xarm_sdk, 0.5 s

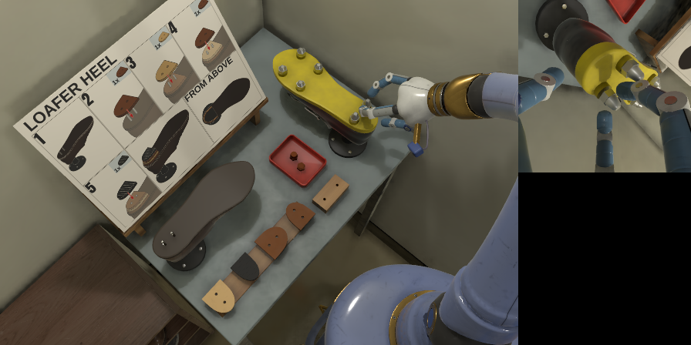R 415 -276 156, 70 14 -70, 68 16 71, 51, tips 0 -54 147, 19 11 146, -21 12 147. Base. Camera 206 227 1008, 30 -26 -92, -74 -68 -5
arm.set_servo_cartesian([415.1, -275.6, 156.1, 134.7, 1.2, 102.3])
arm.set_gripper_position(305)
arm.move_thumb(0.0, -53.9, 146.9)
arm.move_index(19.3, 11.2, 146.5)
arm.move_middle(-21.0, 12.1, 147.2)
base.move(0.0, 0.0, 0.0)

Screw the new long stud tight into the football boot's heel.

arm.set_servo_cartesian([414.9, -273.1, 167.3, 147.0, -2.2, 93.6])
arm.set_gripper_position(303)
arm.move_thumb(0.0, -53.8, 146.9)
arm.move_index(19.6, 11.3, 146.3)
arm.move_middle(-20.8, 12.0, 147.1)
